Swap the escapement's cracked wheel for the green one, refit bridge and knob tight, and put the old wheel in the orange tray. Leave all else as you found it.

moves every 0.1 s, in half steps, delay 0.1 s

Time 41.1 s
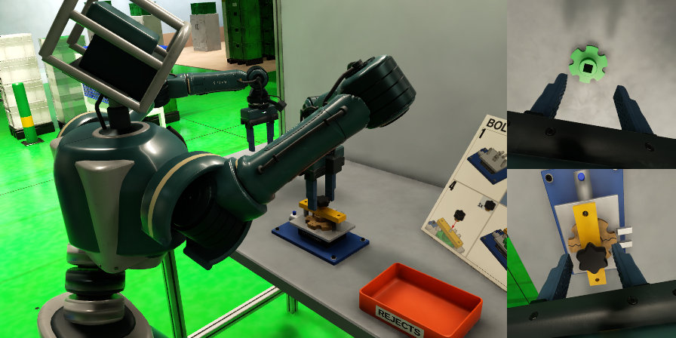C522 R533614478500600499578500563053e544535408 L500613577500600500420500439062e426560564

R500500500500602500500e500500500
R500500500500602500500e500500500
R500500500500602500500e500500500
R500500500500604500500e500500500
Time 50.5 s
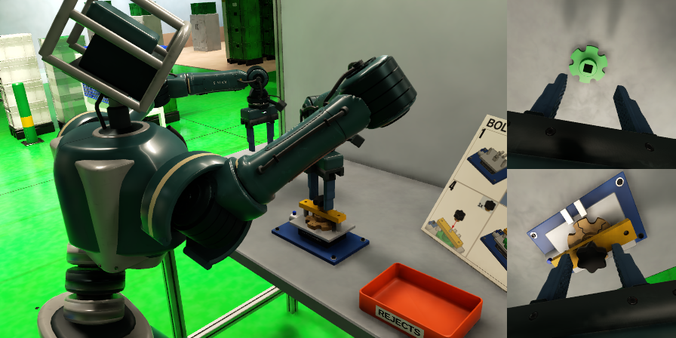C522 R533614478499600500532500405053e544535408 L500613577500600500420500440062e426560564

R500500500500606500500e501500502
R500500500500606500500e501500502
R500500500500604500500e500500500
R500500500498598501500e500500500
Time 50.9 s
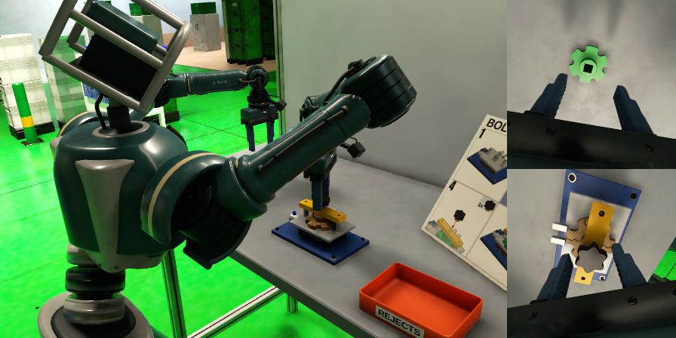C522 R533614478500600501454500411053e544535408 L500612577500600500420500440062e426560564

R500500500498562501500
R500500500500522500500
R500500500
hold
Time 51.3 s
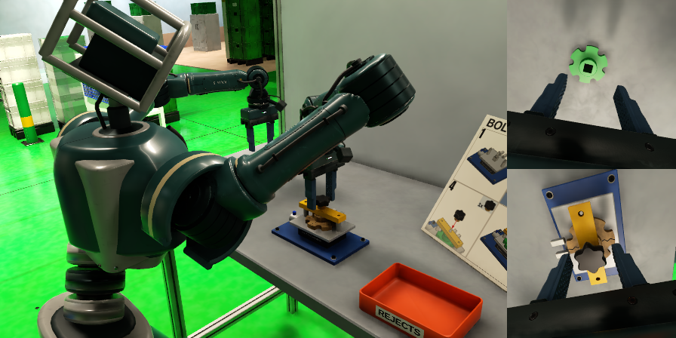C522 R533614478500600500424500435053e544535408 L500613577500600500420500440062e426560564

hold
R500500500500498500460
R500500500500500500460
R500500500500500500460
R500500500500500500460
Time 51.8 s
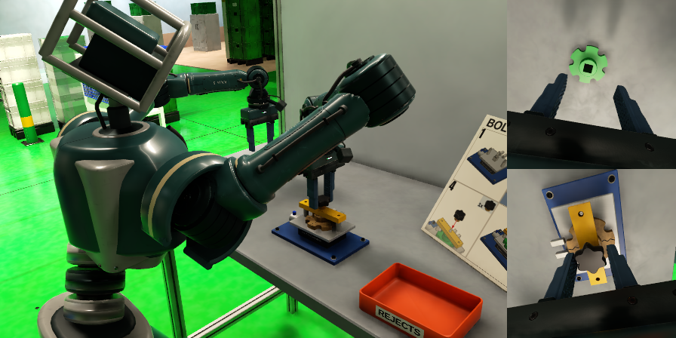C522 R533614478500600500425500434036e544535408 L500613577500600500420500440062e426560564

hold
hold
R499498498500492500500
R497496499500476500500
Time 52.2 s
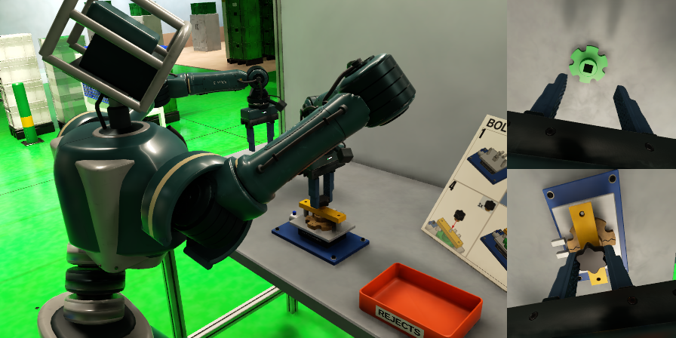C522 R533614478500600500425500434034e544535408 L500613577500600500420500440062e426560564

R497496499500452500500e509514496
R497494499500428500500
R497494499500412500500e513522494
R499494498500406500500
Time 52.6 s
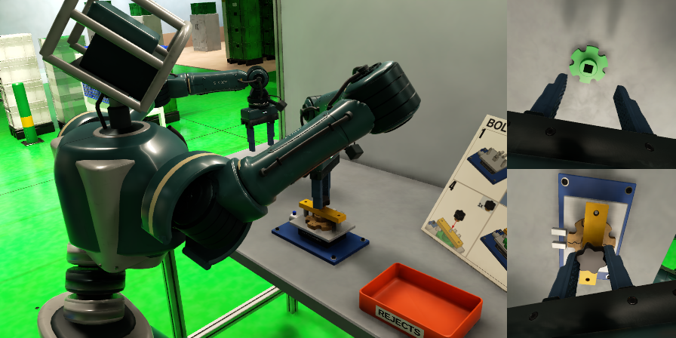C522 R533614478500600500458500409034e545537407 L500613577500600500420500440062e426560564

R499494498500406500500
R499494498500406500500e511520498
R499494498500406500500
R497494499500406500500e511518498
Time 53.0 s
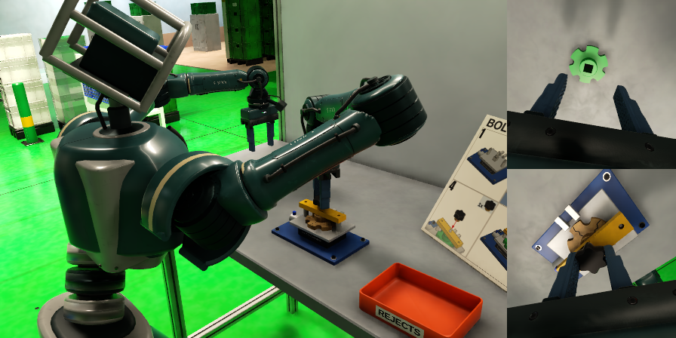C522 R533614478499600500528500404034e548542406 L500613577500600500420500440062e426560564

R497494499500406500500
R497494499500406500500e508518497
R500496500500406500500e500504500
R500496500500406500500
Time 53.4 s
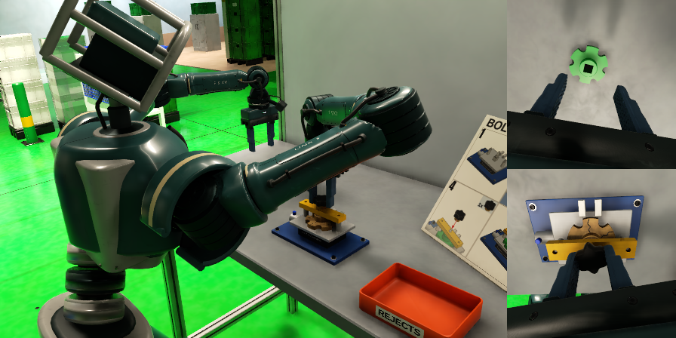C522 R533614478500600500584500446034e550546406 L500613577500600500420500440062e426560564

R498496501500408500500
R498496501500408500500e498494501
R498496501500406500500
R498496501500406500500
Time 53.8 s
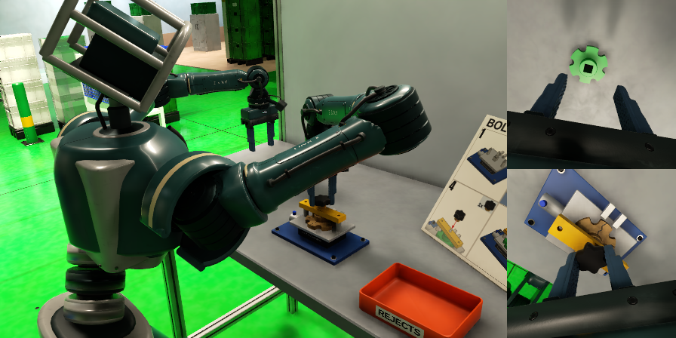C522 R533614478500600499599500513034e549545406 L500612577500600500420500440062e426560564

R498496501500408500500
R498496501500408500500e497494499
R497496499500406500500
R497496499500406500500
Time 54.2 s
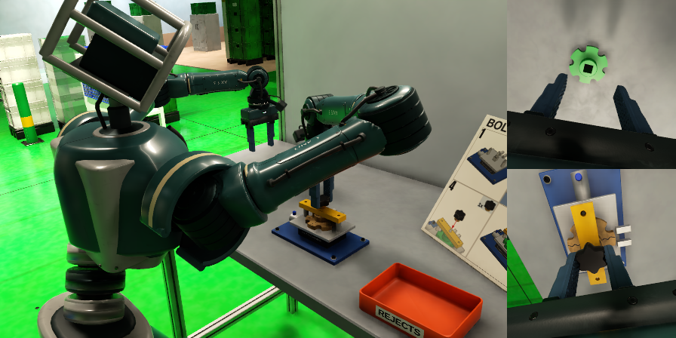C522 R533614478500600500567500574034e550545406 L500613577500600500420500440062e426560564

R497496499500406500500e498496501
R497496499500408500500
R497496499500408500500
R497496499500406500500e497496499
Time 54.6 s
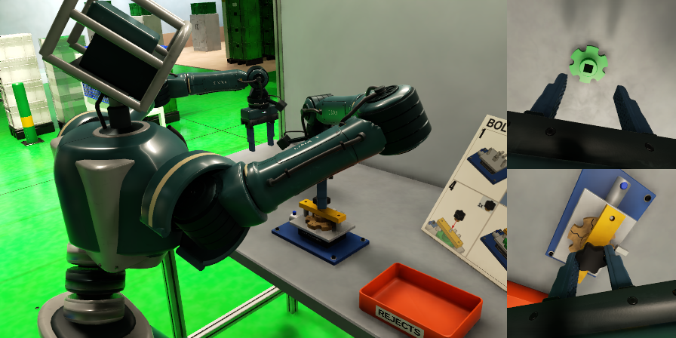C522 R533614478501600500503500600034e550545406 L500613577500600500420500440062e426560564

R497496499500408500500
R497496499500406500500
R497496499500406500500e499498498
R497496499500406500500
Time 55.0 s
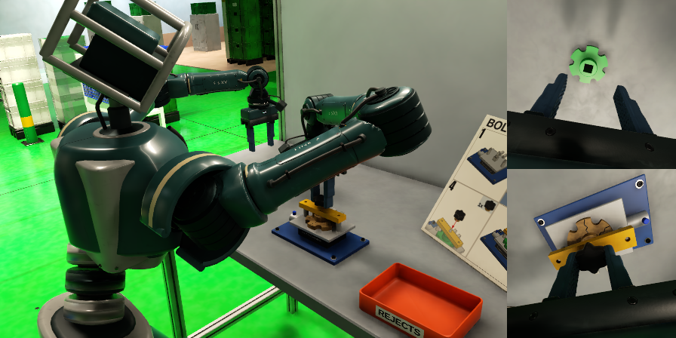C522 R533614478501600500437500577034e550546406 L500613577500600500420500439062e426560564

R499494498500420500500
R499492498500444500500
R499490498500468500500
R499490498500486500500
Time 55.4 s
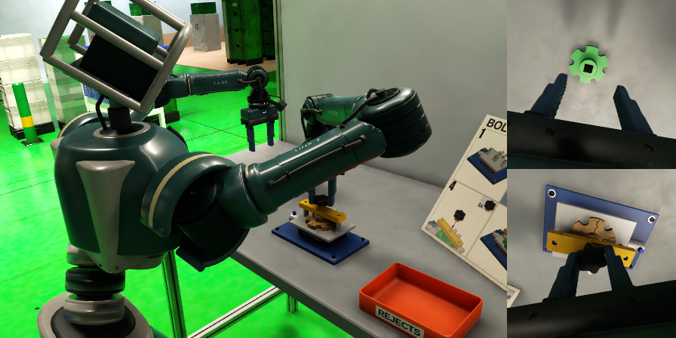C522 R533614478500600501407500536034e550546406 L500613577500600500420500439062e426560564

hold
hold
R499494498
R499496498500500500519
R499498498
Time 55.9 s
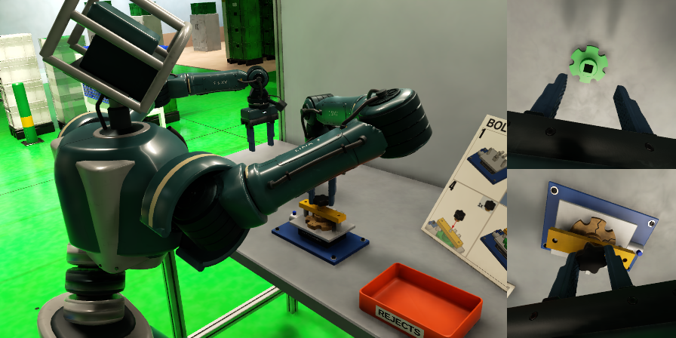C522 R533614478500600501405500532034e550546406 L500613577500600500420500440062e426560564

hold
hold
R500500500500508500500
R500500500500546500500
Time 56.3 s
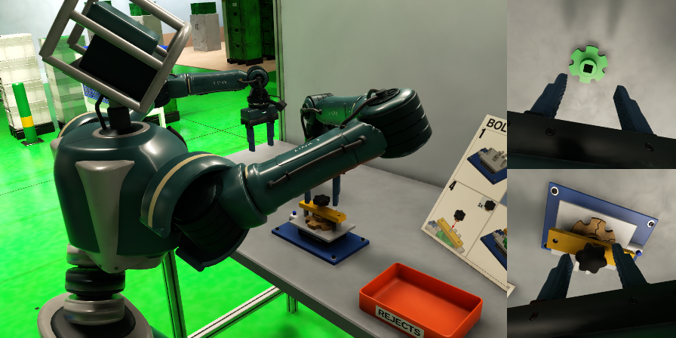C522 R533613478500600501405500533053e550546406 L500613577500600500420500440062e426560564

R500500500500586500500
R500500500500602500500e492482503
R499500498500604500500
R499502498500606500500
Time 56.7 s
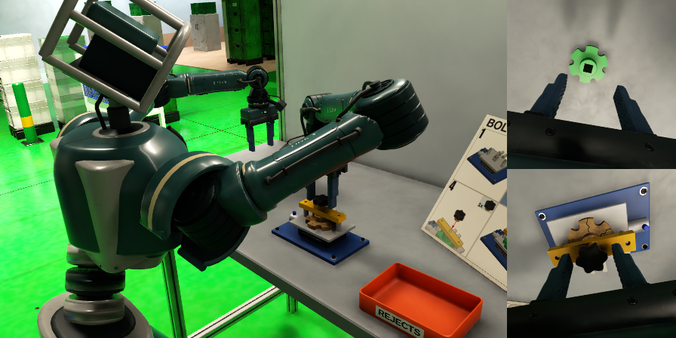C522 R533613478501600500435500576053e548543406 L500612577500600500420500440062e426560564

R500500500500606500500e489482502
R500498500501606502500
R501500502500606500500
R500500500500604500500
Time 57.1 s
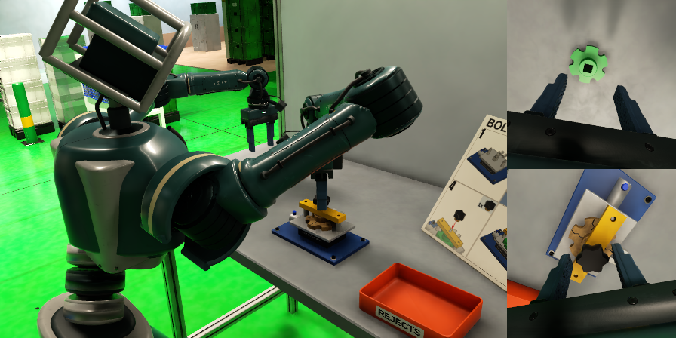C522 R533613478500600500520500598053e546539407 L500613577500600500420500440062e426560564

R500500500500604500500e489484502
R500500500500606500500e498496501
R500500500500606500500e501500502
R500500500500606500500e500500500
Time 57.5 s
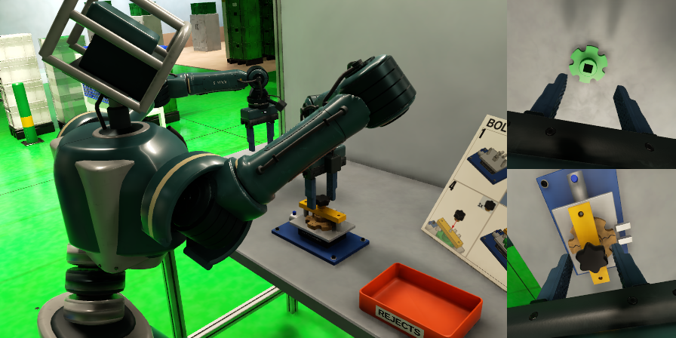C522 R533613478500600499584500554053e544535408 L500612577500600500420500440062e426560564

R500500500500606500500e500502500
R501500502500606500500e500500500
R500500500500606500500e500500500
R500502500500606500500e500500500
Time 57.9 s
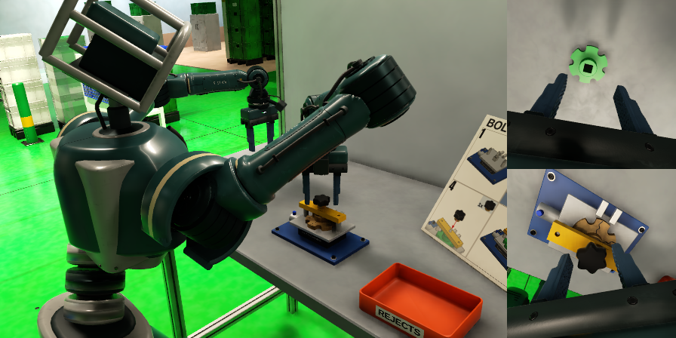C522 R533613478500600500597500476053e544535408 L500613577500600500420500440062e426560564

R500500500500604500500e500500500
R500500500499606498500e500500500
R500500500500606500500e500500500
R500500500500606500500e500500500
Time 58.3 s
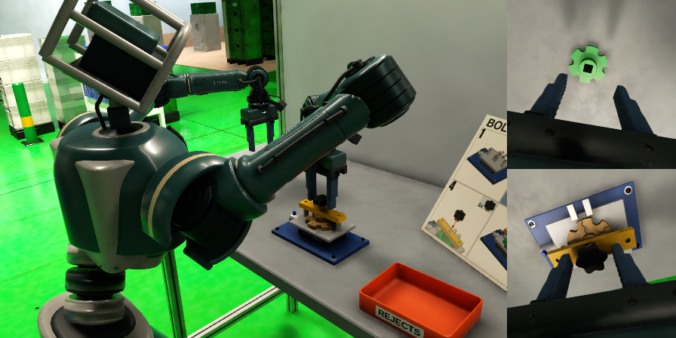C522 R533614478500600500550500414053e544535408 L500613577500600500420500440062e426560564

R500500500500606500500e500500500
R500500500500606500500e500500500
R499500498500604500500e500500500
R500500500500604500500e500500500
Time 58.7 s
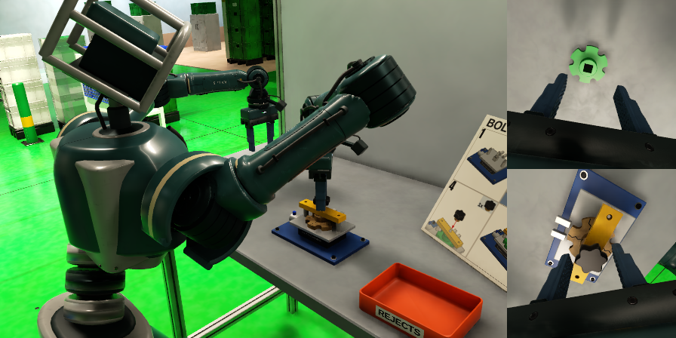C522 R533614478499600500472500404053e544535408 L500612577500600500420500440062e426560564

R500500500500598500500e500500500
R500500500500562500500
R500500500500522500500
hold
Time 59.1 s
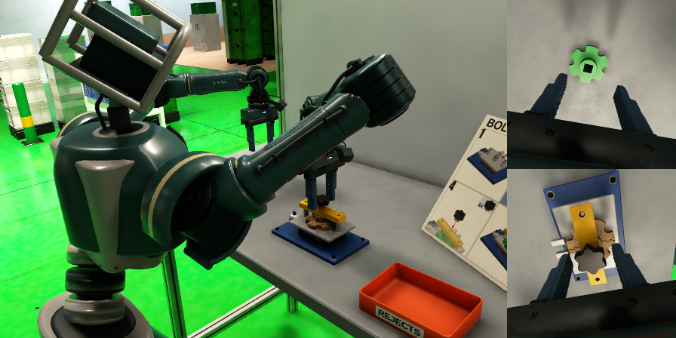C522 R533614478500600501425500434053e543534408 L500613577500600500420500440062e426560564

hold
R500500500500500500460
R500500500500500500460
R500500500500498500460
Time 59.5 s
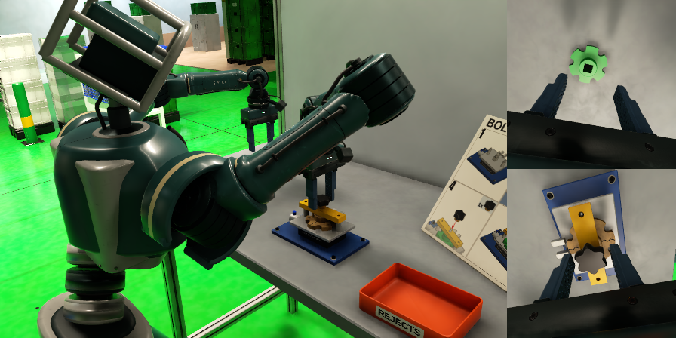C522 R533614478500600501424500435043e543534408 L500613577500600500420500440062e426560564

R500500500500498500462
hold
hold
R499498498498498501500
R499498498498486501500
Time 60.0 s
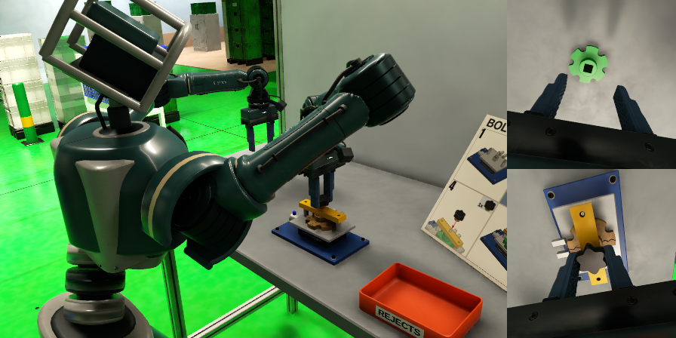C522 R533614478500600501425500434034e543534408 L500613577500600500420500440062e426560564

R499496498500466500500e508512497
R499496498500440500500
R497496499498418501500
R497494499500408500500e512522497
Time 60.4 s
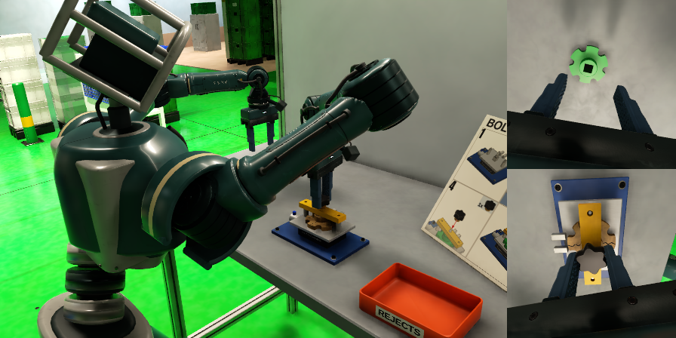C522 R533614478500600501444500417034e545536407 L500613577500600500420500440062e426560564

R499494498500406500500
R499494498500406500500e512520497
R497494499500406500500
R497494499500406500500e509518499
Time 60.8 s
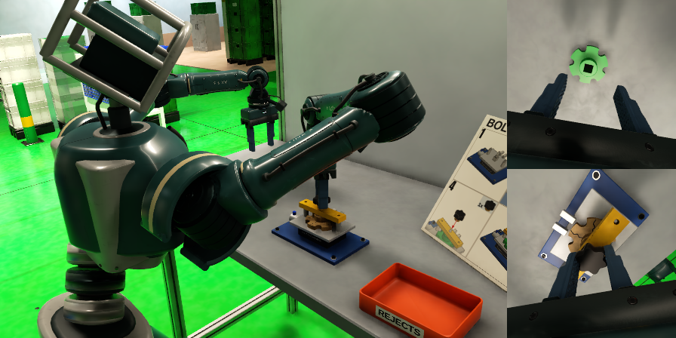C522 R533614478500600500510500401034e547541406 L500612577500600500420500440062e426560564

R497494499500406500500
R497494499500406500500e509518499
R497494499500406500500
R497494499500406500500e498496501
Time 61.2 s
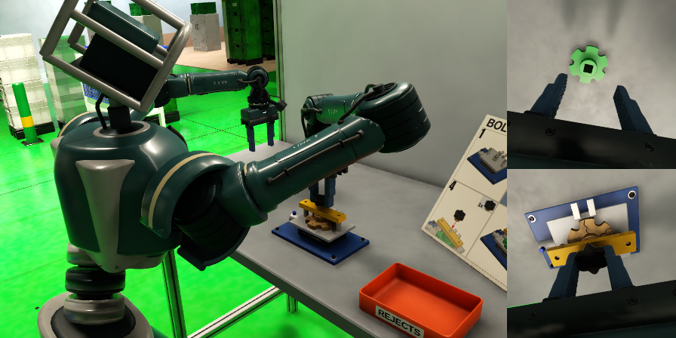C522 R533614478500600500572500431034e549545406 L500613577500600500420500440062e426560564

R497494499500404500500
R497494499500406500500
R499494498500406500500e497498499
R499494498500406500500
